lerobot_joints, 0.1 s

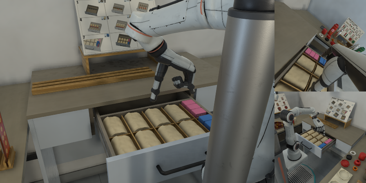R joints -13 -10 117 -68 102 78, 450 -48 190, -1 0 -100, 1 -100 0, 100, tips 22 -16 175, 21 148 176, 9 62 105, -14 57 94, -30 56 85. Torso joints 310. Base. Camera -231 335 583, 85 -30 -44, -34 -94 -1
{"j1.pos": -13.0, "j2.pos": -10.5, "j3.pos": 117.0, "j4.pos": -67.8, "j5.pos": 101.7, "j6.pos": 77.9, "grip.pos": 73, "thumb_x.pos": 21.5, "thumb_y.pos": -15.9, "thumb_z.pos": 175.1, "index_x.pos": 21.2, "index_y.pos": 147.9, "index_z.pos": 176.3, "middle_x.pos": 8.7, "middle_y.pos": 62.0, "middle_z.pos": 105.5, "ring_x.pos": -14.2, "ring_y.pos": 56.8, "ring_z.pos": 93.6, "little_x.pos": -30.3, "little_y.pos": 55.9, "little_z.pos": 85.2, "t1.pos": 310.2, "forward.pos": 0.0, "left.pos": 0.0, "turn_left.pos": 0.0}

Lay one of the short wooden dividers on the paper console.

{"j1.pos": -13.0, "j2.pos": -10.2, "j3.pos": 118.2, "j4.pos": -67.1, "j5.pos": 100.0, "j6.pos": 79.6, "grip.pos": 62, "thumb_x.pos": 21.5, "thumb_y.pos": -3.9, "thumb_z.pos": 177.1, "index_x.pos": 21.3, "index_y.pos": 134.9, "index_z.pos": 178.3, "middle_x.pos": 8.3, "middle_y.pos": 62.1, "middle_z.pos": 105.1, "ring_x.pos": -14.3, "ring_y.pos": 56.7, "ring_z.pos": 93.8, "little_x.pos": -29.9, "little_y.pos": 56.0, "little_z.pos": 85.0, "t1.pos": 310.2, "forward.pos": -0.2, "left.pos": 0.0, "turn_left.pos": 0.0}
